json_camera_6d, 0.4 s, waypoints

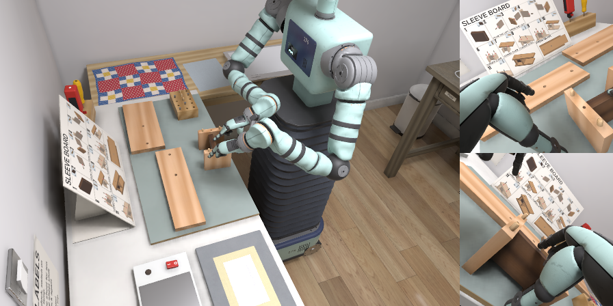R -13 -48 1350, -38 72 59, -89 -11 -44, 59, tips 13 -10 103, 13 87 104, 5 36 62. L -20 3 1214, -15 34 93, 97 -15 21, 60, tips 13 10 103, 13 -89 104, 5 -37 63. Base. Camera 1867, 5 -71 -70
{"right": {"position": [-0.013, -0.048, 1.350], "rotation": [0.254, 0.691, -0.677, -0.891, -0.105, -0.442], "gripper": 0.059, "thumb": [0.013, -0.010, 0.103], "index": [0.013, 0.087, 0.104], "middle": [0.005, 0.036, 0.062]}, "left": {"position": [-0.020, 0.003, 1.214], "rotation": [-0.212, -0.929, 0.303, 0.966, -0.151, 0.211], "gripper": 0.060, "thumb": [0.013, 0.010, 0.103], "index": [0.013, -0.089, 0.104], "middle": [0.005, -0.037, 0.063]}, "base": [0.000, 0.000, 0.000]}

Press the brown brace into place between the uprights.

{"right": {"position": [-0.017, -0.047, 1.350], "rotation": [0.254, 0.691, -0.677, -0.891, -0.105, -0.442], "gripper": 0.059, "thumb": [0.013, -0.010, 0.103], "index": [0.013, 0.089, 0.104], "middle": [0.005, 0.036, 0.061]}, "left": {"position": [-0.020, 0.004, 1.213], "rotation": [-0.212, -0.928, 0.306, 0.966, -0.152, 0.209], "gripper": 0.060, "thumb": [0.013, 0.010, 0.103], "index": [0.013, -0.089, 0.104], "middle": [0.005, -0.037, 0.063]}, "base": [0.000, 0.000, 0.000]}
